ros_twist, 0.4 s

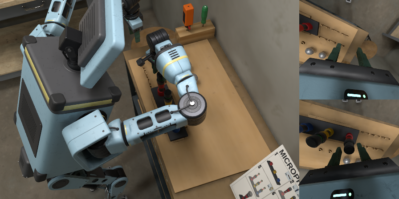R 424 -27 167, 0 -1 -100, -25 97 -1, 49. L 421 198 209, 0 0 -100, 1 100 0, 50. Base. Camera 23 -818 1291, 22 52 -83, 88 -48 -6

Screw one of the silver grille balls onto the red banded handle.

right_twist: {linear: {x: 0.000, y: -0.001, z: 0.079}, angular: {x: 0.00, y: 0.00, z: 0.00}}
right_gripper: {position: 0.049}
left_twist: {linear: {x: 0.000, y: 0.000, z: 0.000}, angular: {x: 0.00, y: 0.00, z: 0.00}}
left_gripper: {position: 0.050}
cmd_vel: {linear: {x: 0.000, y: 0.000}, angular: {z: 0.000}}
